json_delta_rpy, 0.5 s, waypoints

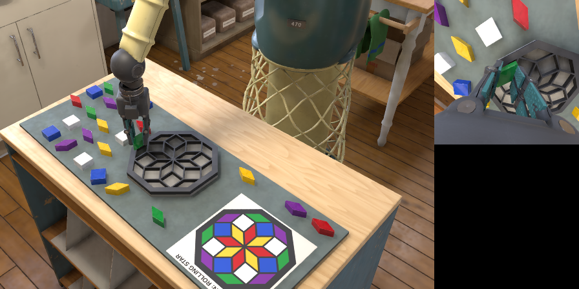R 714 -329 88, -1 0 -100, -32 95 0, 26. Base. Camera 1649 229 987, -71 -25 -66, -32 95 -1

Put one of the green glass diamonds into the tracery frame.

{"arm": {"position": {"x": 1.8, "y": 3.7, "z": -6.0}, "rotation": {"roll": 0.2, "pitch": -0.1, "yaw": -0.2}, "grip": 0.18}, "base": {"forward": 0.2, "left": 0.0, "turn_left": 0.0}}
